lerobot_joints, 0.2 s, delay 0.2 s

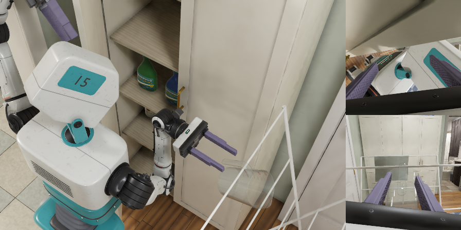R joints 33 -6 -15 137 -110 -94 -162, 277 -424 1269, -8 -100 4, -98 8 -16, 58. L joints 158 36 -86 62 -13 110 -124, 215 119 1536, -8 -68 -72, -31 -67 67, 128. Torso joints 392. Camera -416 -673 2370, 53 34 -78, 57 -82 2
{"right_j1.pos": 32.6, "right_j2.pos": -6.1, "right_j3.pos": -15.3, "right_j4.pos": 136.6, "right_j5.pos": -110.5, "right_j6.pos": -94.2, "right_j7.pos": -162.2, "right_grip.pos": 45, "left_j1.pos": 157.7, "left_j2.pos": 36.3, "left_j3.pos": -85.7, "left_j4.pos": 62.2, "left_j5.pos": -13.1, "left_j6.pos": 110.1, "left_j7.pos": -124.0, "left_grip.pos": 100, "t1.pos": 392.0}

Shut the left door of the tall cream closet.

{"right_j1.pos": 27.7, "right_j2.pos": -6.8, "right_j3.pos": -22.5, "right_j4.pos": 132.6, "right_j5.pos": -120.5, "right_j6.pos": -94.5, "right_j7.pos": -150.9, "right_grip.pos": 45, "left_j1.pos": 157.7, "left_j2.pos": 36.4, "left_j3.pos": -85.7, "left_j4.pos": 62.4, "left_j5.pos": -13.1, "left_j6.pos": 110.0, "left_j7.pos": -124.0, "left_grip.pos": 100, "t1.pos": 392.7}
